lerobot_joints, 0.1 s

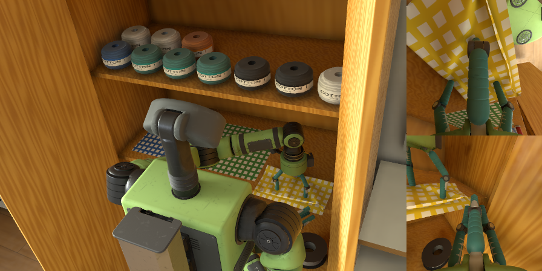R joints -16 15 -47 115 -100 -87 42, 368 -200 16, 77 -62 14, -51 -49 71, 21. L joints 70 -12 -71 62 60 -99 -23, 478 -120 3, 3 0 -100, -100 0 -3, 98. Torso joints 681. Camera -535 -449 1073, 67 43 -61, 45 -88 -13
{"right_j1.pos": -15.8, "right_j2.pos": 14.8, "right_j3.pos": -47.2, "right_j4.pos": 114.6, "right_j5.pos": -99.6, "right_j6.pos": -87.0, "right_j7.pos": 41.7, "right_grip.pos": 20, "left_j1.pos": 69.8, "left_j2.pos": -11.5, "left_j3.pos": -71.0, "left_j4.pos": 62.3, "left_j5.pos": 60.0, "left_j6.pos": -99.3, "left_j7.pos": -22.5, "left_grip.pos": 96, "t1.pos": 681.1}

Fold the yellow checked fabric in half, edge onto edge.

{"right_j1.pos": -15.7, "right_j2.pos": 14.8, "right_j3.pos": -47.2, "right_j4.pos": 114.6, "right_j5.pos": -99.5, "right_j6.pos": -87.0, "right_j7.pos": 41.7, "right_grip.pos": 20, "left_j1.pos": 69.4, "left_j2.pos": -11.3, "left_j3.pos": -71.2, "left_j4.pos": 63.3, "left_j5.pos": 59.8, "left_j6.pos": -99.4, "left_j7.pos": -21.9, "left_grip.pos": 96, "t1.pos": 681.0}
